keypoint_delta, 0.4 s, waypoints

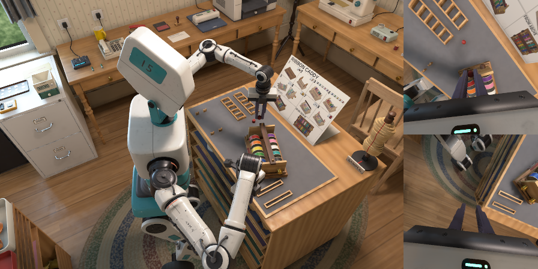R 109 1019 542, 0 100 0, 72 0 69, 32. L 228 1047 1035, 0 100 1, 99 0 -10, 18. Base. Camera 1212, -4 75 66, 100 6 0

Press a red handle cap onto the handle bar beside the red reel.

R500500500 L512489471482499501518499495 B500500500
